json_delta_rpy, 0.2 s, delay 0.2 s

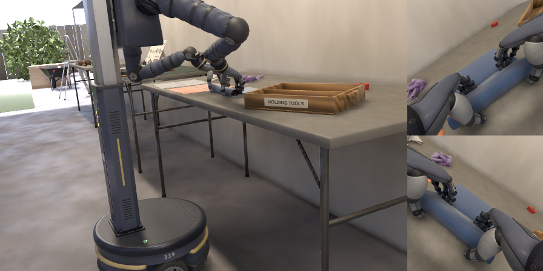R 432 -75 822, 6 20 -98, 98 15 9, 62, tips 15 9 124, 21 86 126, 4 86 125, -13 85 122, -27 83 111. L 437 49 823, 5 -21 -98, -98 20 -9, 63, tips 15 -8 125, 21 -87 125, 4 -86 125, -13 -84 122, -26 -82 111. Base. Camera -418 -1678 1086, 39 89 -25, 91 -42 -8

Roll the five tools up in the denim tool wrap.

{"right": {"position": {"x": 1.4, "y": 0.4, "z": 0.4}, "rotation": {"roll": 0.1, "pitch": 3.4, "yaw": 0.0}, "grip": 0.51, "thumb": {"thumb_x": 0.1, "thumb_y": 3.3, "thumb_z": 0.0}, "index": {"index_x": 0.0, "index_y": -2.5, "index_z": 0.0}, "middle": {"middle_x": 0.0, "middle_y": -1.3, "middle_z": 0.0}, "little": {"little_x": -0.2, "little_y": 2.3, "little_z": -0.3}}, "left": {"position": {"x": 1.3, "y": 0.1, "z": 0.8}, "rotation": {"roll": 0.1, "pitch": 3.5, "yaw": 0.0}, "grip": 0.52, "thumb": {"thumb_x": 0.1, "thumb_y": -3.2, "thumb_z": 0.0}, "index": {"index_x": 0.1, "index_y": 2.1, "index_z": 0.0}, "middle": {"middle_x": 0.0, "middle_y": 1.1, "middle_z": 0.0}, "ring": {"ring_x": 0.0, "ring_y": 1.0, "ring_z": 0.0}, "little": {"little_x": -0.4, "little_y": -3.1, "little_z": -0.1}}}
